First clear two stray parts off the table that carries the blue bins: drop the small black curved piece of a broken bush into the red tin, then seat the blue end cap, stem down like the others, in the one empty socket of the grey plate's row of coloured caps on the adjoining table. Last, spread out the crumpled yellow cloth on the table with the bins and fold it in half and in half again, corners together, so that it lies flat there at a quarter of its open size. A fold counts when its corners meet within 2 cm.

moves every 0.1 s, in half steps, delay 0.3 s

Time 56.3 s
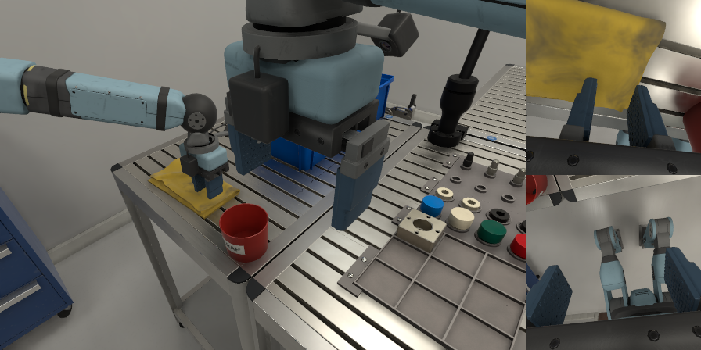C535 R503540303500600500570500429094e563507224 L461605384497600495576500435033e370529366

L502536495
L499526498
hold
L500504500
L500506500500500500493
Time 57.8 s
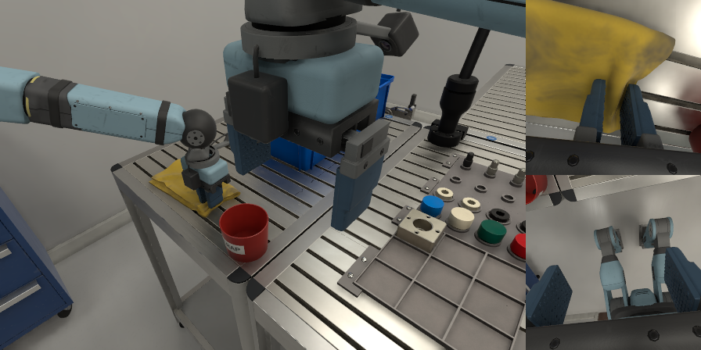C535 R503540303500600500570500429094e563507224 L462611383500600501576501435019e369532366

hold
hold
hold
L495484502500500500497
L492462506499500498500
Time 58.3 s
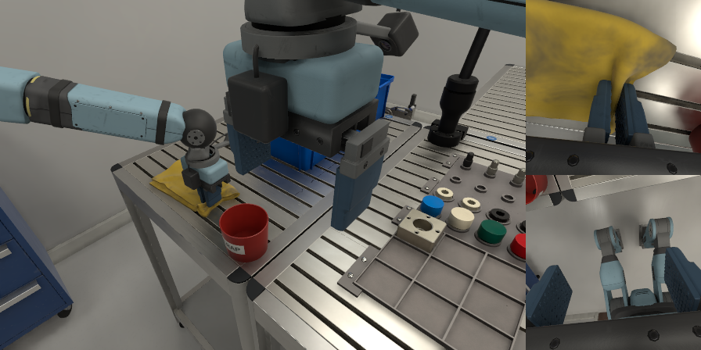C535 R503540303500600500570500429094e563507224 L462611383500600500576501435010e370532366

L487452510498500496500e479478496
L482450515497500497500
L479454521493500494500
L472460526491500491500
L469466529490500487500
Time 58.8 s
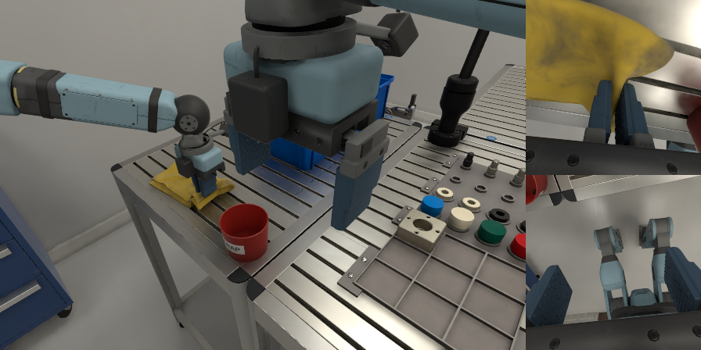C535 R503540303500600500570500429094e563507224 L460603385501600500576499435009e366529365

L466472531487500486500
L462480533485500482500
L460490533482500480500
L462500533479500479500
L466508531479500477500
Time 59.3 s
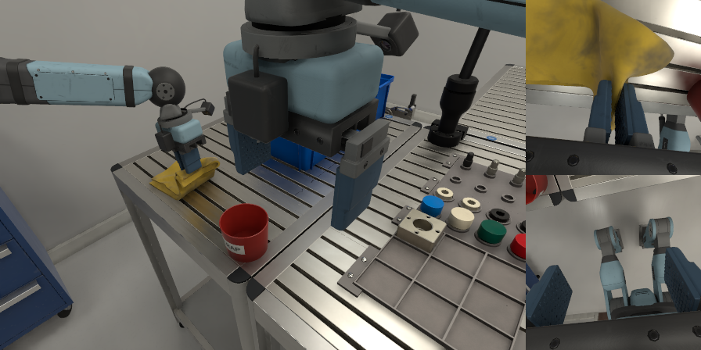C535 R503540303500600500570500429094e563507224 L451593392512599490575484436009e355528363

L467514530480500474500e475514487
L470520527480500476500
L473528523482500480500
L480530518485500482500
L488520512491498489500
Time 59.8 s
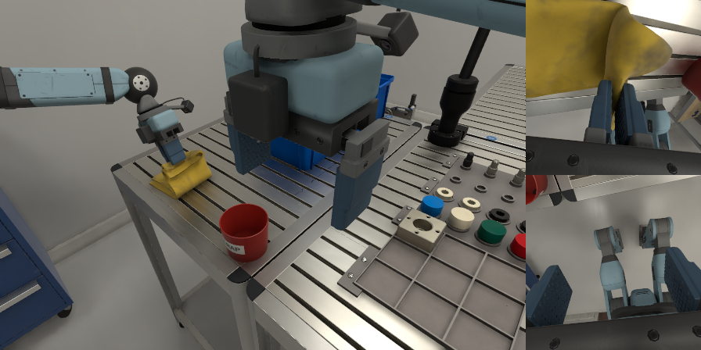C535 R503540303500600500570500429094e563507224 L441595402535589470567454442008e344533360

hold
hold
hold
hold
hold
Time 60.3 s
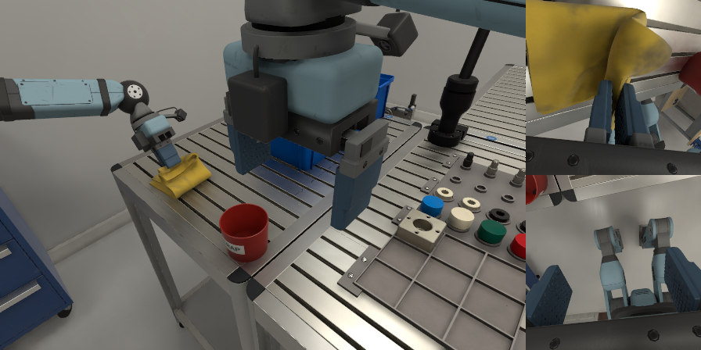C535 R503540303500600500570500429094e563507224 L438599404543583464563444446008e343536359

L494508505497502499500
L484518509497502497500
L485522511496500495500
L487522510
L490524507497500499500
L494522505497500499500
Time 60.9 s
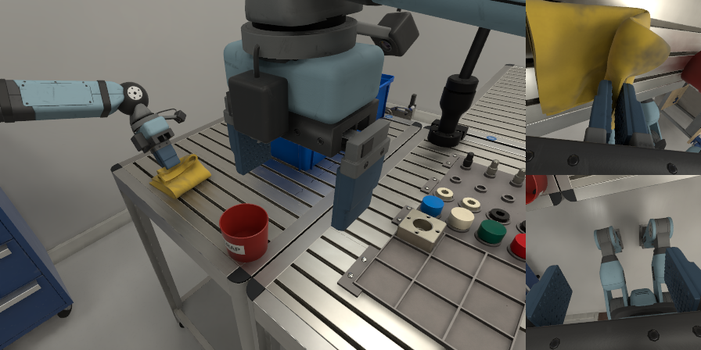C535 R503540303500600500570500429094e563507224 L436602406544582462562442447008e343538359

L497514503499500498500
hold
L500500500
hold
L500500500500500500510
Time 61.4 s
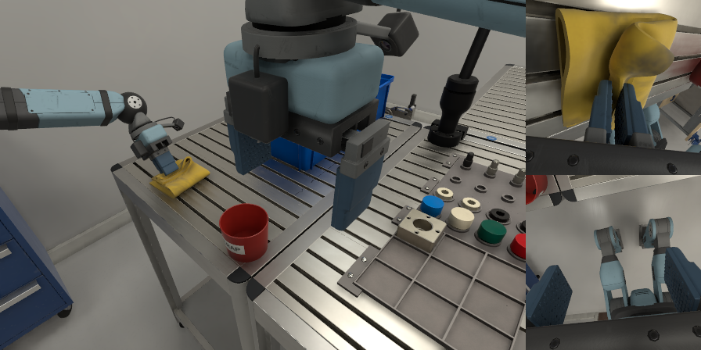C535 R503540303500600500570500429094e563507224 L434607407545580461561440448008e344540359

L502498499
L505494496501500502524
L505490496
L505490496503500503514
L505490496
L505492498504500505506
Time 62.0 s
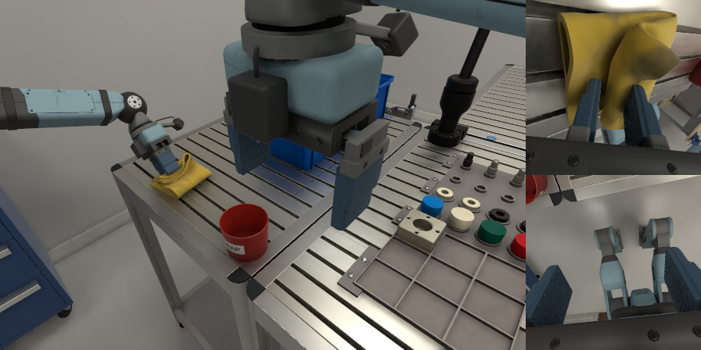C535 R503540303500600500570500429094e563507224 L434606407545580461561440448033e344539359

L500498500515500519500
L498500501528500533507e506472504
L498500501534500537500
L499498503535500539506
L497500503534500542500
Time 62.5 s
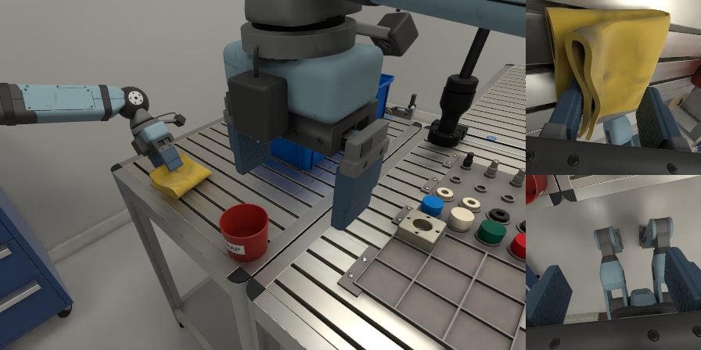C535 R503540303500600500570500429094e563507224 L435604406535588469567453442060e344536360

L495498504533500538500
L497498503521502521500
L500500500
L500502500501500502500
hold
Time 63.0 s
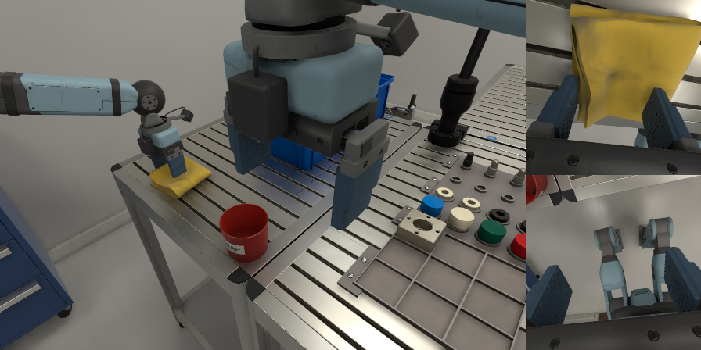C535 R503540303500600500570500429094e563507224 L434604407503600497576495435066e349531361

hold
L489482505487500486491
L478468510473498470482e460498485
L470472511466498463500
L471482509464500459491
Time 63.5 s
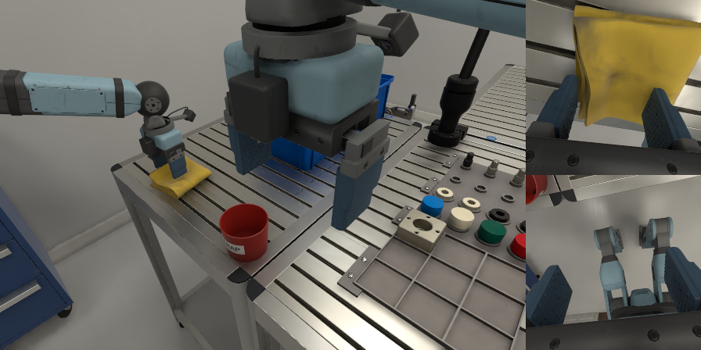C535 R503540303500600500570500429094e563507224 L434604407500600500575500434066e350531362

L473494508463500457500
L471502509462500456494
L473508508461500456500
L476512504464500459497
L483518501469498466500
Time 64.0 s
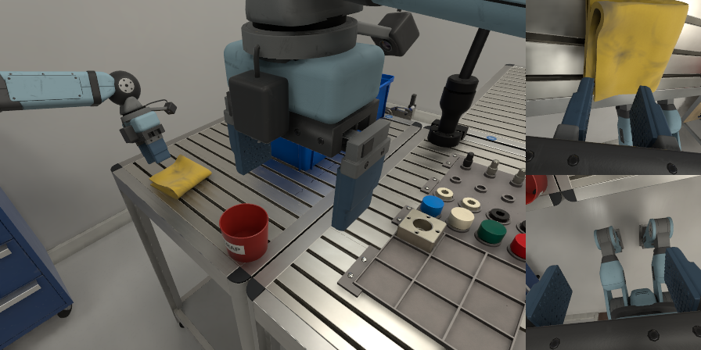C535 R503540303500600500570500429094e563507224 L427598409533590471568456441039e340534358

L488522499476498471500e511520504
L497516497486500484500
L499506498496500495500
hold
hold
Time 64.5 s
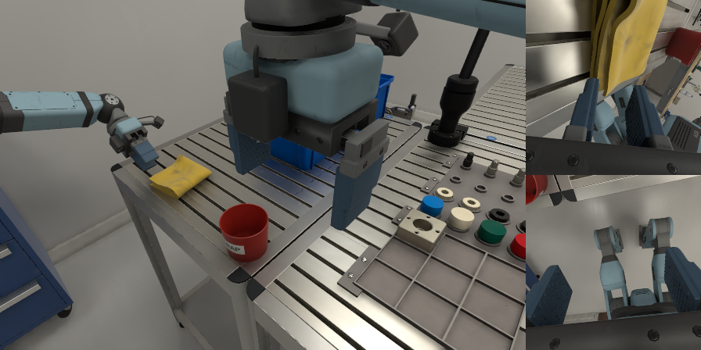C535 R503539303500600500570500429094e563507224 L421603410562558447544419462030e340541358

L507484492517500519514
L515472484533500538528
L521468478540500545500
L522476475540500545540
L527490472540500545540
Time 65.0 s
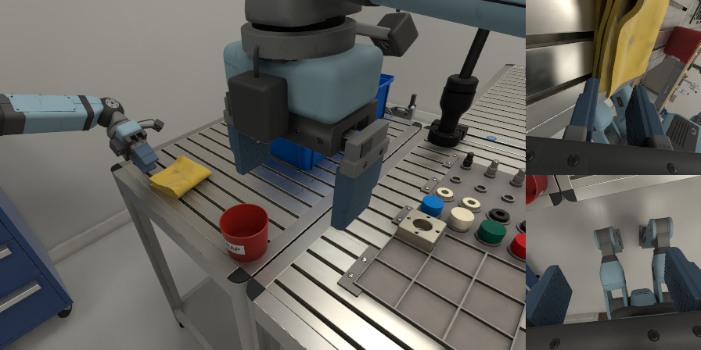C535 R503540303500600500570500429094e563507224 L422601409556567452551426456030e337538356

Re500502500 L532502468538500546540e519474509
L533508465538502546540
L529510467537502543522
L521522478526500528500
L512536488513500514500
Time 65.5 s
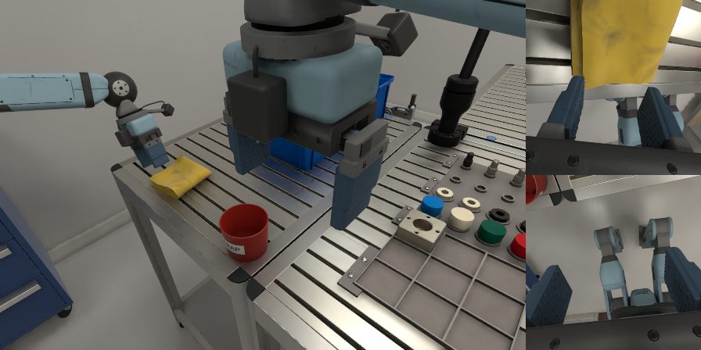C535 R503540303500600500570500429094e563507224 L429597402523595480573469438066e337532357

L505540496
L501536497501500502500
L500530500
L500524500
L498514501
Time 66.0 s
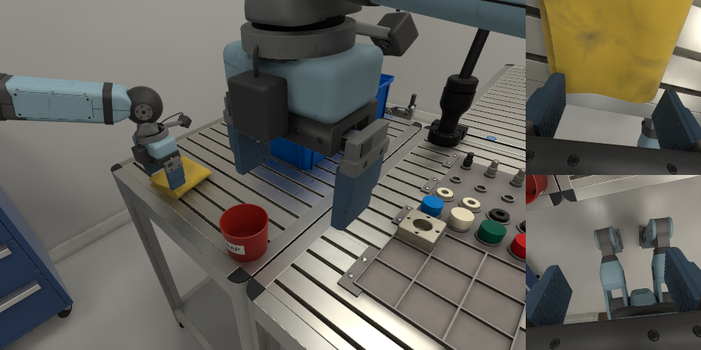C535 R503540303500600500570500429094e563507224 L434605397500600500576500435088e345532360

hold
hold
L500496500
L500468500e497484497
L504442505
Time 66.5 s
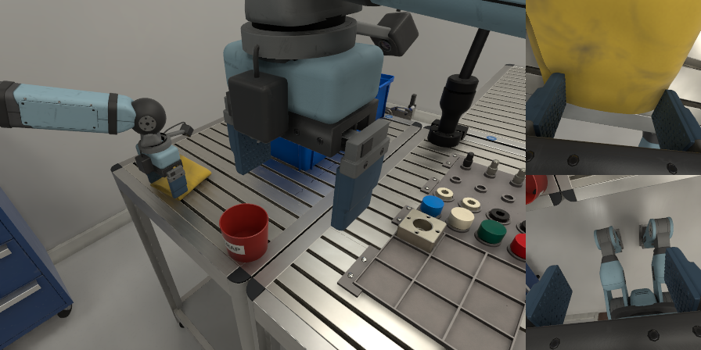C535 R503540303500600500570500429094e563507224 L434609397500600500576500435088e346533360

L521448523
L538470546
L551490560
L553500564
L538514546
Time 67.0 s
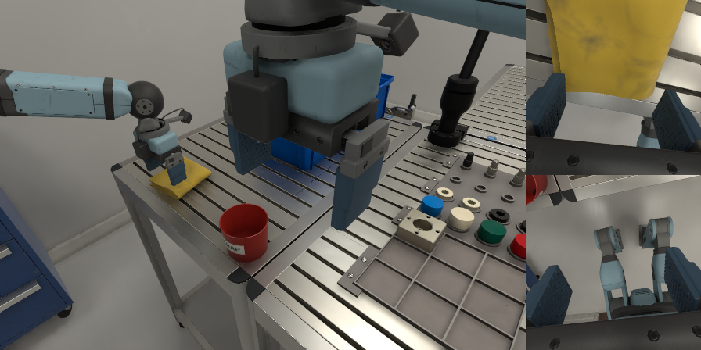C535 R503539302500600500570500429094e563508224 L437599400500600500576500435088e350529362

L523528527e542508510
L510536513e524506505
L503538503
L500532500
L500524500
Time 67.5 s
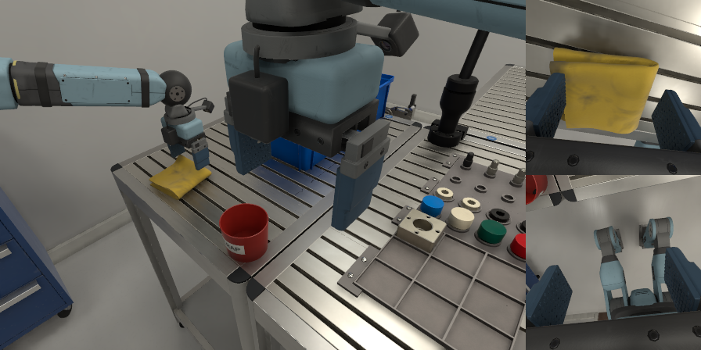C535 R503540303500600500570500429094e563507224 L447602412500600499576500435088e363531365

L499514498
hold
hold
L498470501
L494440496
